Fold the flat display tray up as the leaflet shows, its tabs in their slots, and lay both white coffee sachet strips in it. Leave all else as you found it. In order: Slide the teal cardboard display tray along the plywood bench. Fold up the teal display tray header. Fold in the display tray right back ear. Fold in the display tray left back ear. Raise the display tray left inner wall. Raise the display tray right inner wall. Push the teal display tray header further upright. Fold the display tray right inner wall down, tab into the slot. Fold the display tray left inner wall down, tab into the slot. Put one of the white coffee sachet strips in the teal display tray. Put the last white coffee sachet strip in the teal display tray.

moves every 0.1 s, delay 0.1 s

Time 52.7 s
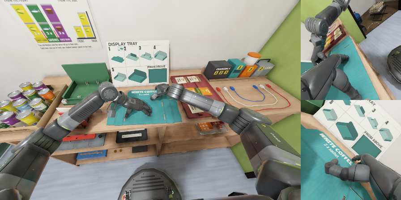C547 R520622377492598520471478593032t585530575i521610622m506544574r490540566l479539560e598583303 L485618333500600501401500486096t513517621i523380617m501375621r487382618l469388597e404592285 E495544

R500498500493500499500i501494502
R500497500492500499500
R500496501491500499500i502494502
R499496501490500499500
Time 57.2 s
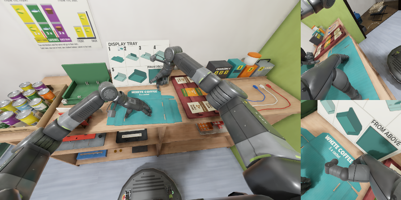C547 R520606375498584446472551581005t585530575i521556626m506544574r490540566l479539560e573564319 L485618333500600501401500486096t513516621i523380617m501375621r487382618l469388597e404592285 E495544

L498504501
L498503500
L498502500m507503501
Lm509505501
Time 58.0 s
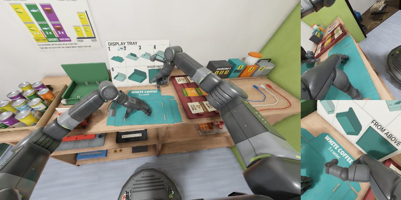C549 R513611370498584446471551581004t585530575i521555626m506544574r490540566l479539560e567569312 L478623327499600500401499484096t515515622i523380617m509377621r487382618l469388597e397597278 E495544

L499503496
L499504495
L499504494m494499500
L499504493m492499499
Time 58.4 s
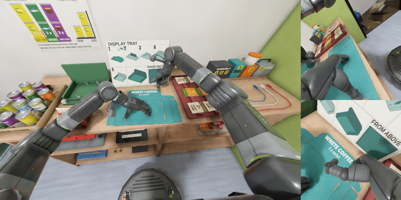C548 R520606375498584446472551581004t585530575i521555626m506544574r490540566l479539560e573564318 L485618332500600500401500485096t513515622i523380617m506377622r487382618l469388597e403592284 E495544

L500504491499499502500m491499499
L500503491m493501499
L500503490m497502501
L500503490500499501500m504503502
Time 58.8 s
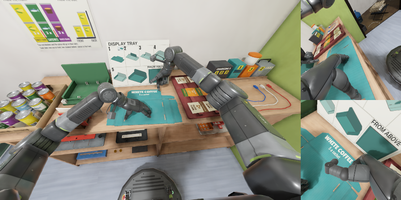C548 R520606375498584446472551581004t585530575i521555626m506544574r490540566l479539560e573564318 L485618329499600500401499484096t512515622i523380617m497375620r486382618l469388597e403592283 E495544

L500503489
L500503488499499501500
L500503487
L500503487499499501500
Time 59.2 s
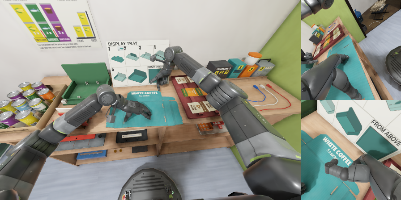C548 R520606375498584446472551581004t585530575i521555626m506544574r490540566l479539560e573564318 L485618325499600500402499482096t512515622i523380617m500375621r486382618l469388597e401593281 E495544

L499503488
L499503488499499501500
L499503488
L500503488
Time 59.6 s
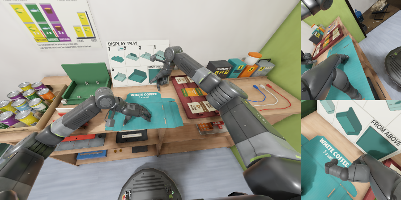C548 R520606375498584446472551581004t585530575i521555626m506544574r490540566l479539560e573564318 L485618322499600500402499481096t512514622i523380617m500374621r486382618l469388597e400593279 E495544

L500503489499500501500
L500503489499499501500
L500503490
L500503491
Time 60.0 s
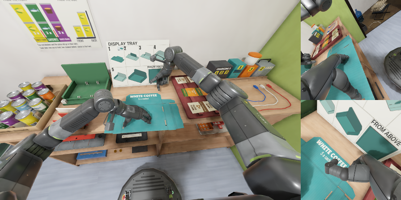C548 R520606375498584446472551581004t585530575i521555626m506544574r490540566l479539560e573564318 L485618319499600500402499480096t512514622i523380617m500374621r486382618l469388597e399594278 E495544

L500503492
L500503493499500501500
hold
hold
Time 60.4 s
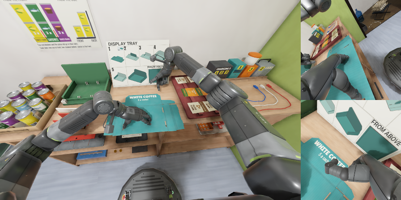C548 R520606375498584446472551581004t585530575i521555626m506544574r490540566l479539560e573564318 L485618317499600500402499479096t513515622i523380617m500374621r486382618l469388597e398594277 E495544

hold
R498501500501501500500 L500500497
R495504502502501499500 L500498497
R494506504502501499500 L500496496500501501500
R494505505502501499500 L501495496502501501500m505503501
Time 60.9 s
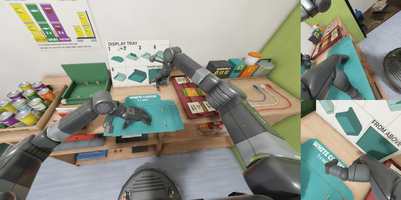C548 R518607376498585447473550582004t585530575i521554626m506544574r490540566l479539560e572564318 L485617316498600500402498480096t514514622i523380617m502377622r486382618l469388597e398594277 E495544

R495505504502502499500 L502496495505501501500m506502501
R495504504502502499500 L503498493507501501500m502500500
L502499494505501501500m499499500
R498500500
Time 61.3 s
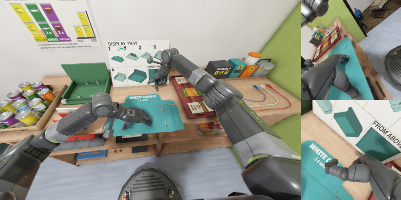C549 R510615373498586449475549584004t585530575i521554626m506544574r490540566l479539560e563570313 L479622309497600507402498481096t514514622i523380617m506378622r486382618l469388597e391599271 E495544

hold
hold
L501500497502500500500
L502501495504501501500
L503502493506501501500
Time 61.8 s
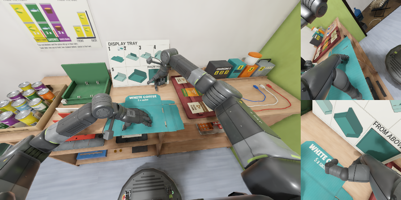C548 R516610378498586449475549584004t585530575i521554626m506544574r490540566l479539560e569565318 L486617314497600508402498481096t514514622i523380617m505377622r486382618l469388597e398594276 E495544

L503501493507501501500
L503502493507501501500
L502502493506501501500
L503502493506502501500
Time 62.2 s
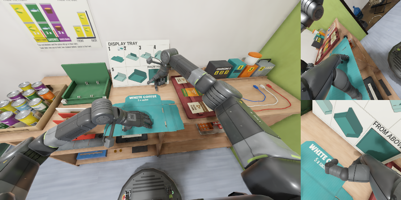C548 R516609378498586449475549584004t585530575i521554626m506544574r490540566l479539560e569565318 L487618312495598517402498482096t514514622i523380617m505377622r486382618l469388597e397595275 E495544

L503502494506502501500m499499499
L503503494507502501500
L502503493506501501500
L502503494505501501500
